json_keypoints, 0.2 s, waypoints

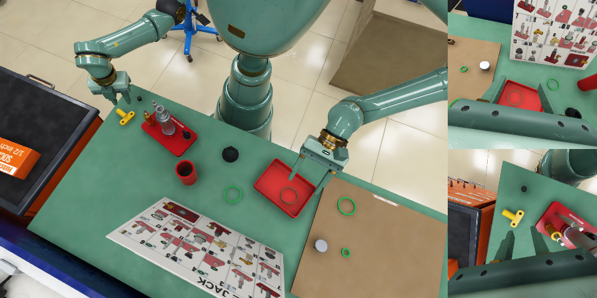R 481 -225 122, 1 0 -100, -66 75 0, 34. L 391 406 179, 74 7 -67, 9 -100 0, 67. Base. Camera 660 321 853, -30 -21 -93, -58 81 1
{"right": {"points": [480.6, -225.0, 242.2, 499.3, -245.3, 122.2, 463.4, -204.4, 122.1]}, "left": {"points": [302.1, 398.5, 259.2, 394.4, 363.1, 178.5, 386.9, 449.7, 178.7]}, "base": [0.0, 0.0, 0.000]}

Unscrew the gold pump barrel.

{"right": {"points": [478.6, -215.3, 251.8, 492.8, -237.8, 131.7, 464.1, -191.5, 131.9]}, "left": {"points": [302.0, 398.3, 259.3, 394.3, 362.9, 178.6, 386.8, 449.5, 178.8]}}
